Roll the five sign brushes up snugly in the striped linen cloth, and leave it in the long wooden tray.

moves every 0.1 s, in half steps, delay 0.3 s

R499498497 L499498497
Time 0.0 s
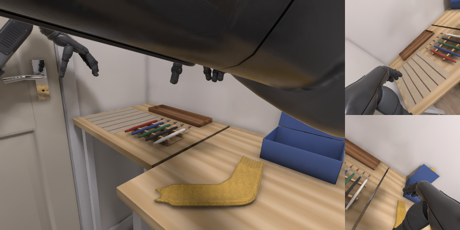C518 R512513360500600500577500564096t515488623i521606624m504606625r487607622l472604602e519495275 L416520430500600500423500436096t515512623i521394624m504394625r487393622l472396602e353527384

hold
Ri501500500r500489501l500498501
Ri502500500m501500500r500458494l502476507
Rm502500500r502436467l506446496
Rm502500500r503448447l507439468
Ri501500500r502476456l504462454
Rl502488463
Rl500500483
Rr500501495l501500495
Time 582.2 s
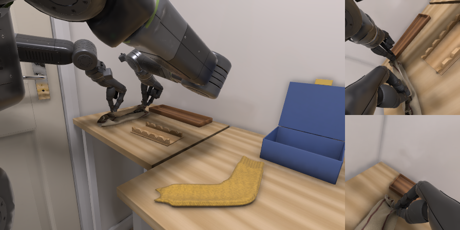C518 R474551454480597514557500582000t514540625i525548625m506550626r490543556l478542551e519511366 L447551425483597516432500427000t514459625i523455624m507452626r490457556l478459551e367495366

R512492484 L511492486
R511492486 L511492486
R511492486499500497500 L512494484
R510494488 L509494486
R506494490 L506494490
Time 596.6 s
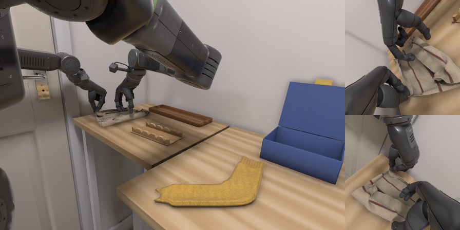C518 R453556445505600494429508570057t515511625i524583625m506583626r490540566l479539560e515507371 L421560449486598513432501427000t514459625i523455624m507452626r490457556l478459551e363500365

R505472548499570516500t501507499i500497500m500498499r500500498l500501498
R503476547500572514500t501500500i500499500m500499500r499500500l500501500
R502482546500574512500t500504500i500497500m500497500r500500499l500500499
R496490545500574507500t500501500m500498500r500500501l500500501
R493496545501574503500i500499500m500499500
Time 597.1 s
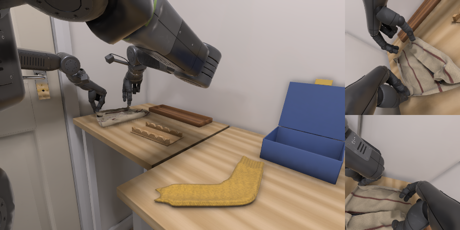C518 R454550455491599496470501595050t515515624i524581625m506580625r490540565l479539559e515506372 L421560450486598513432501427000t514459625i523455624m507452626r490457556l478459551e363500365

R490500546500574500500t500505499i500497499m500497499r500500499l500500499
R489500543501572498500t500503500i500495500m500496500r500500501l500500501
R489500536501562498500t500503500i500495500m500495500e421490535
R493500526501548498500t500502500i500499500m500499500r500501500l501500500
R495498516501530498500t499500500i500499500m500499500r500501500l501500500
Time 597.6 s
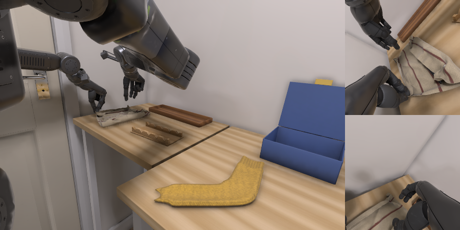C518 R453548467486599504531501595044t515519624i524577625m506577625r490540565l479539559e503508378 L421560450486598513432501427000t514459625i523455624m507452626r490457556l478459551e363500365

R497498505t500502500i500499500m500499500r500500499l500500499
Rt500504500i499497500m500497500r500500497l500500498
Rt500501500i499500500m500499500r500499500l500499500
Rt500499500i500501500r500500501l500500501
R497498498i501500500
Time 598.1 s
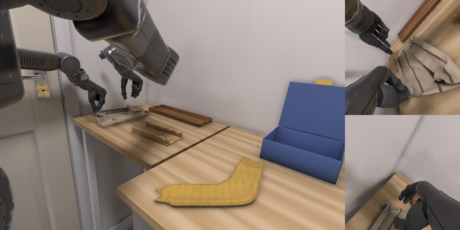C518 R452549473488599508557500582038t515521624i524574625m506574625r490541566l479539559e490507384 L421560450486598513432501427000t514459625i523455624m507452626r490457556l478459551e363500365

R494502501
R493508507501500503500t500501500i500498500m500499500
R489516514502500504500t500504500m500498500l500500499
R488522519502500504500t500502500l501500500
R486524519502500504500t500503500i500498500
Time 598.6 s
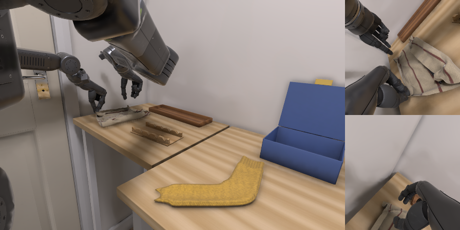C518 R451550473488599508557500582037t515521624i524573625m506573625r490540566l479539560e489507384 L421560449486598514432501427000t514459625i523455624m507452626r490457556l478459551e363500365

R487524518504500505500t500499500i500499500
R487524513
R494528506
R497528501
R499528497
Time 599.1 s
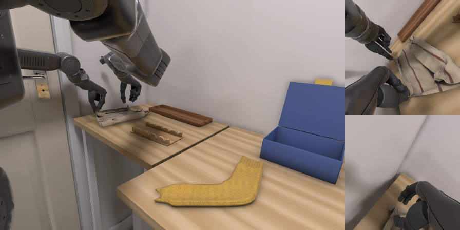C518 R448556478484598510557501582032t515524624i524571625m506571625r490540566l479539560e484508385 L421560450486598513432501427000t514459625i523455624m507452626r490457556l478459551e363500365

R498522499
R499516497
hold
hold
hold
